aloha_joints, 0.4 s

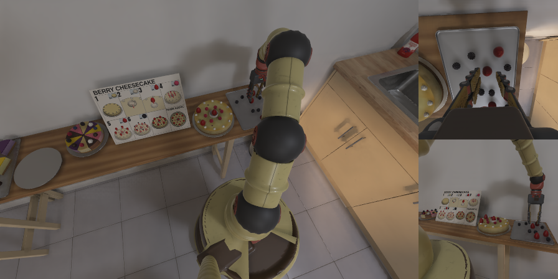R joints 41 35 26 68 0 50 -28, 560 -452 62, 0 0 -100, -22 -98 0, 41. Torso joints 250. Base. Camera 35 153 865, 43 -24 -87, -49 -87 0
[0.708, 0.618, 0.455, 1.189, -0.001, 0.876, -0.489, 0.31, 0.250, 0.000, 0.000, 0.000]

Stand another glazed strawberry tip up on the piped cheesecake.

[0.706, 0.647, 0.468, 1.181, -0.001, 0.842, -0.488, 0.24, 0.250, 0.000, 0.000, 0.000]
